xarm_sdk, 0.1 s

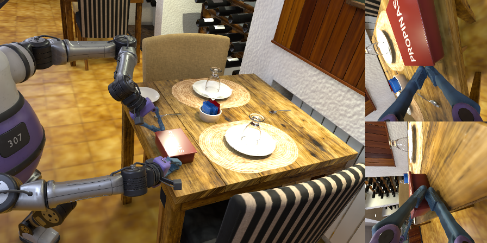R 654 175 25, 23 92 -32, -27 -26 -93, 0. L 535 300 48, 59 29 -75, -55 -54 -64, 0. Camera 885 -554 696, -25 80 -55, 92 37 12
right.set_servo_cartesian([653.6, 175.5, 24.8, -109.2, 10.6, -17.9])
right.set_gripper_position(0)
left.set_servo_cartesian([534.9, 299.8, 48.4, -139.6, -9.1, -53.0])
left.set_gripper_position(0)

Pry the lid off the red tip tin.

right.set_servo_cartesian([648.5, 181.8, 24.8, -109.2, 10.7, -17.1])
right.set_gripper_position(128)
left.set_servo_cartesian([538.5, 295.2, 48.3, -139.6, -9.5, -53.5])
